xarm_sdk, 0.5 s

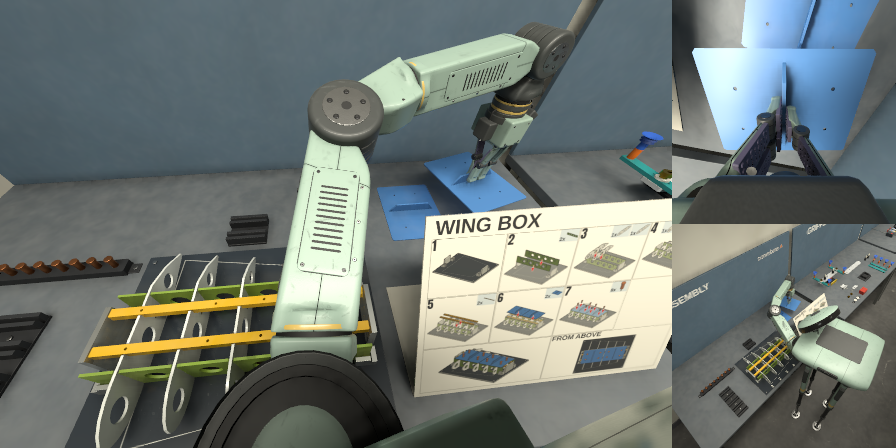R 602 -483 109, 1 0 -100, 100 8 1, 3. Base. Head -17 49. Camera 231 -23 481, 63 -20 -75, -30 -96 0
arm.set_servo_cartesian([601.5, -483.0, 109.3, 179.5, 0.3, 94.4])
arm.set_gripper_position(24)
base.move(0.0, 0.0, 0.0)
head.move(-17.2, 48.6)

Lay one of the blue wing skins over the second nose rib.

arm.set_servo_cartesian([629.0, -355.8, 109.6, 179.9, 0.0, 107.7])
arm.set_gripper_position(0)
base.move(-0.1, 0.2, 0.0)
